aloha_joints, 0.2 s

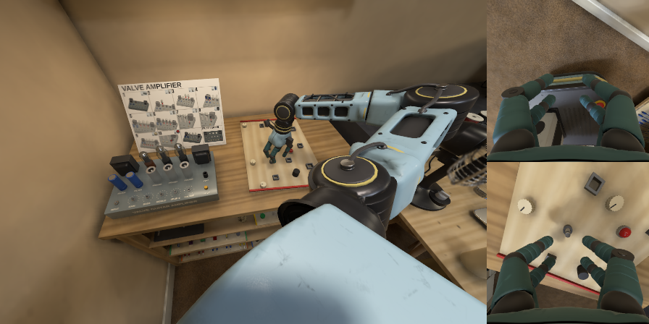R joints 65 107 -83 116 89 -71 111, 314 -486 897, 0 0 -100, -20 -98 0, 41, tips 19 -29 131, 19 28 131, -19 28 131, -19 -28 131. L joints -1 30 -87 42 -152 13 50, 51 316 418, -10 0 -99, 98 -17 -10, 40, tips 19 28 131, 19 -28 131, -19 -28 131, -19 27 131. Torso joints 703. Base. Head -47 50. Camera 103 -58 1398, 44 -47 -77, -73 -68 0
[-0.014, 0.528, -1.522, 0.732, -2.650, 0.235, 0.875, 0.36, 0.019, 0.028, 0.131, 0.019, -0.028, 0.131, -0.019, -0.028, 0.131, -0.019, 0.027, 0.131, 1.133, 1.863, -1.452, 2.026, 1.545, -1.244, 1.944, 0.37, 0.019, -0.029, 0.131, 0.019, 0.028, 0.131, -0.019, 0.028, 0.131, -0.019, -0.028, 0.131, 0.703, 0.000, 0.000, 0.000, -0.822, 0.874]

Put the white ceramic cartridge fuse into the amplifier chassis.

[-0.014, 0.528, -1.522, 0.731, -2.650, 0.235, 0.874, 0.36, 0.019, 0.028, 0.131, 0.019, -0.028, 0.132, -0.019, -0.028, 0.132, -0.019, 0.028, 0.132, 1.124, 1.857, -1.463, 2.023, 1.535, -1.226, 1.949, 0.37, 0.019, -0.029, 0.131, 0.019, 0.028, 0.131, -0.019, 0.028, 0.131, -0.019, -0.028, 0.131, 0.703, 0.000, 0.000, 0.000, -0.822, 0.874]
